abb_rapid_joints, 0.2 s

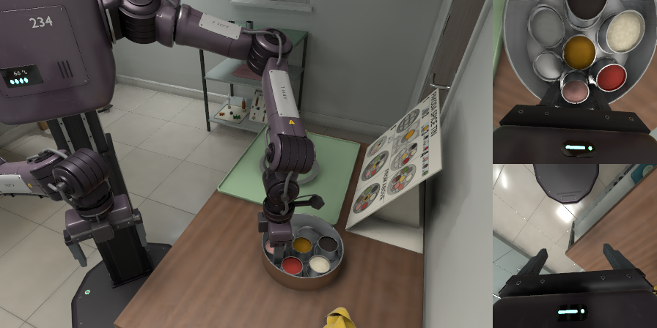R joints 6 -4 -41 106 2 -114 40, 374 36 132, 0 0 -100, 0 100 0, 110. L joints 55 62 -78 84 -69 -13 -4, 453 384 36, 0 0 -100, 93 -37 0, 56. Torso joints 830. Base. Camera 883 113 689, -72 33 -61, 42 91 -1
T_ROB_R: MoveAbsJ [6.2,-4.4,-41.4,106.1,2.0,-113.6,39.7], vmax, fine, tool0;
T_ROB_R: g_MoveTo 110.0;
T_ROB_L: MoveAbsJ [55.5,62.2,-78.4,83.5,-68.5,-13.2,-4.5], vmax, fine, tool0;
T_ROB_L: g_MoveTo 56.1;
Set_torso [830.4];
Set_base [0.0,0.0,0.0];

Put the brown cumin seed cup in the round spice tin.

T_ROB_L: MoveAbsJ [56.3,62.9,-77.8,84.8,-70.1,-13.0,-3.7], vmax, fine, tool0;
Set_base [0.1,0.0,0.0];
